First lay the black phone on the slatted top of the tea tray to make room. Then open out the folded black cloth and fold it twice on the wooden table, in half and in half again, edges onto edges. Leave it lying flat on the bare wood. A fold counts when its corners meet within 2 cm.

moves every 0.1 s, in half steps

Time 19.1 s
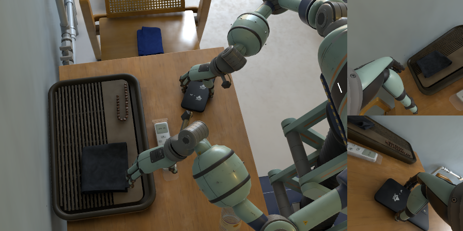C556 R519891536500600500404500528076t515502625i523593626m506593625r490540561e590844600 L484839429499600500599500516096t515512623i521394624m504394625r487393622e565823378

R504496502
R502490502r500501497
R500484500
R498476500
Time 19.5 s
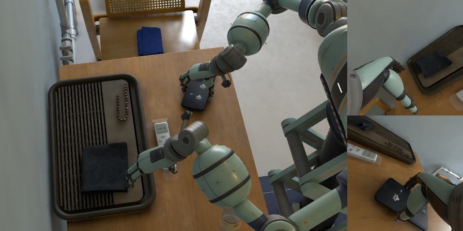C556 R519890536500600500404500528076t515502625i523593626m506593625r490541557e590843600 L484839429499600500599500516096t515512623i521394624m504394625r487393622e565823378

R496470498r500501499
R490462497500498500500
R481456493500494500500
R469454488500490500500
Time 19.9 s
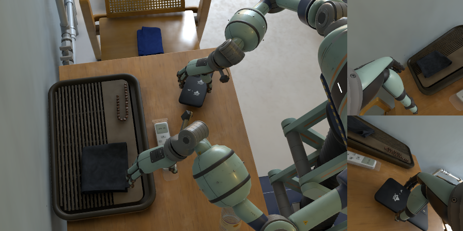C556 R516882535500600500403500526076t515502625i523593626m506593625r490542556e587842599 L484839429499600500599501516096t515512623i521394624m504394625r487393622e565823378

R457454483500488500500
R444456478502486500500
R436460475502486500500
R428466471500484500500
